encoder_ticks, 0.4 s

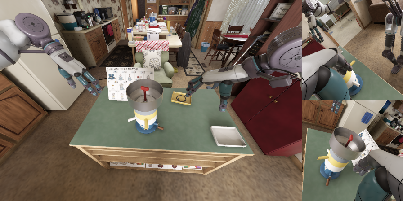R joints 78 76 -40 136 92 -70 9, 499 -227 1154, 0 1 -100, 64 76 0, 119, tips 21 -14 152, 30 128 154, 5 130 155. L joints 125 70 -96 104 132 -85 -76, 576 324 1154, 0 0 -100, 34 94 0, 119, tips 21 14 152, 30 -129 154, 6 -130 155. Torso joints 489. Base. Head 0 45. Camera 191 0 1457, 71 0 -71, 0 -100 0
2937,2909,1589,3600,3089,1247,2146,119,21,-14,152,30,128,154,5,130,155,3468,2839,950,3234,3546,1087,1187,119,21,14,152,30,-129,154,6,-130,155,489,0,0,2048,2049,2559

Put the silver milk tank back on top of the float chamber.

done
